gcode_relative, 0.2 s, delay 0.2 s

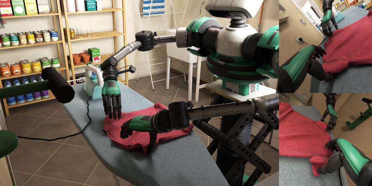R 586 -113 913, 8 20 -98, 34 92 21, 78, tips 15 0 125, 21 93 126, 4 93 125, -13 93 122, -28 95 107. L 612 120 914, 9 -29 -95, -32 90 -30, 78, tips 15 0 124, 21 -93 125, 4 -93 125, -13 -94 122, -26 -91 108. Base. Camera 963 750 1388, -45 -80 -38, -87 50 -2

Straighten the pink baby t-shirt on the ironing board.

T1 G91 G1 X0.7 Y0.3 Z-1.8 A0.0 B0.0 C0.0 S78.3
T2 G91 G1 X-0.7 Y0.0 Z-1.8 A0.0 B0.0 C0.0 S78.3
